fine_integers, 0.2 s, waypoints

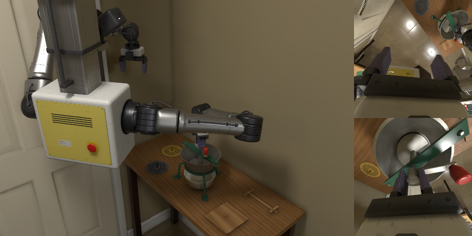R 389 -363 244, 1 0 -100, -92 -40 -1, 27. L 377 -43 604, 0 0 -100, 0 -100 0, 94. Base. Camera -912 -600 1069, 86 23 -46, 26 -97 -1
38944,-36347,24425,-26216,17212,-42,2743,37747,-4265,60371,-31415,-5,-2,9400,0,0,0

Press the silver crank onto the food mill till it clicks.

38855,-36292,23425,-26149,17320,-31,0,37738,-4271,60337,-31414,-1,-7,9400,-1,3,2
